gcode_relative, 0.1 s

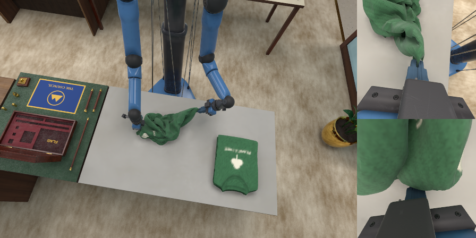R 526 -148 18, 0 0 -100, 100 0 0, 2. L 392 250 141, -1 -64 -77, -100 1 0, 4. Base. Camera 997 134 1396, -39 -1 -92, -13 99 4

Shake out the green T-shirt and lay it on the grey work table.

T1 G91 G1 X0.0 Y0.0 Z0.0 A0.0 B0.0 C0.0 S0.0
T2 G91 G1 X0.0 Y0.0 Z0.0 A0.0 B0.0 C0.0 S0.0
